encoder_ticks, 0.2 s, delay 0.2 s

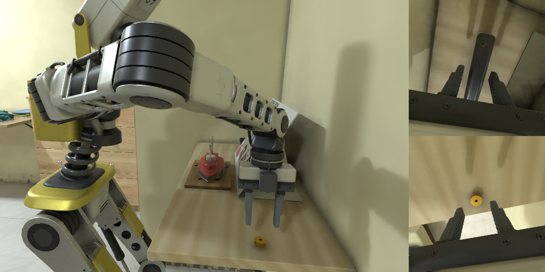R joints 106 42 -121 98 -83 74 -34, 461 -233 61, -1 -11 -99, 100 -8 -1, 48. L joints 92 49 -110 48 -76 71 -4, 563 471 51, 11 0 -99, -1 -100 0, 46. Torso joints 380. Base. Camera 340 -710 363, -2 97 -24, 100 2 2
3256,2524,674,3158,1099,2895,1665,48,3097,2608,799,2590,1182,2861,2001,46,380,0,0,2048

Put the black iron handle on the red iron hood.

3256,2524,674,3159,1098,2894,1666,48,3098,2608,799,2590,1182,2862,2001,0,380,0,0,2048
